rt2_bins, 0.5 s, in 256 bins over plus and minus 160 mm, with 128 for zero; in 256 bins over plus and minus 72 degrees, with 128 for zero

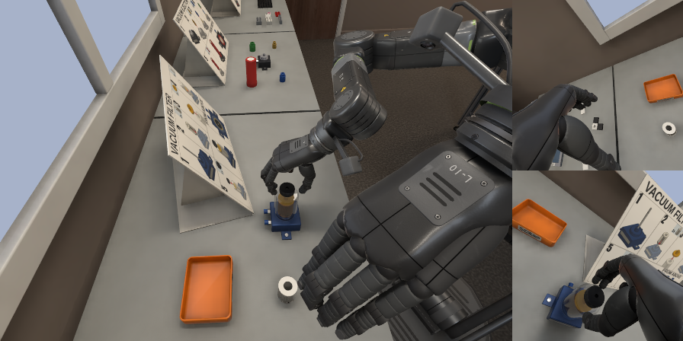R 508 -270 980, 1 0 -100, 87 -50 1, 47, tips 15 16 124, 23 77 126, 6 77 125, -10 40 66, -22 39 59. L 583 -15 1200, 0 0 -100, -100 0 0, 96, tips 15 12 123, 21 -106 124, 4 -106 125, -13 -107 122, -28 -104 102. Camera 716 47 1457, -26 -62 -74, -91 42 -3

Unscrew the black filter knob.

0 128 128 128 128 128 128 156 128 132 129 128 123 128 128 125 129 128 128 128 128 128 128 128 128 128 128 128 128 0 128 128 128 128 128 128 128 128 128 128 128 128 128 128 128
